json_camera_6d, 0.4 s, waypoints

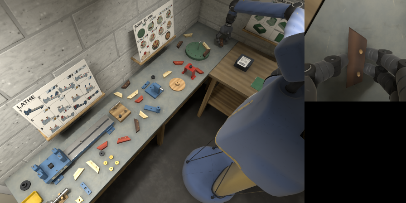R 668 -580 1791, 0 53 84, -99 -11 6, 24, tips 0 -22 175, 15 24 177, -15 24 177. Base. Camera 2106, 0 -54 -84
{"arm": {"position": [0.668, -0.580, 1.791], "rotation": [-0.124, 0.838, -0.531, -0.992, -0.107, 0.064], "gripper": 0.024, "thumb": [0.000, -0.022, 0.175], "index": [0.015, 0.024, 0.177], "middle": [-0.015, 0.024, 0.177]}, "base": [0.000, 0.000, 0.000]}

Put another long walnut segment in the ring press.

{"arm": {"position": [0.638, -0.606, 1.766], "rotation": [0.098, 0.841, -0.533, -0.995, 0.084, -0.051], "gripper": 0.009, "thumb": [0.000, 0.005, 0.162], "index": [0.015, 0.001, 0.169], "middle": [-0.015, 0.001, 0.169]}, "base": [0.000, 0.000, 0.000]}
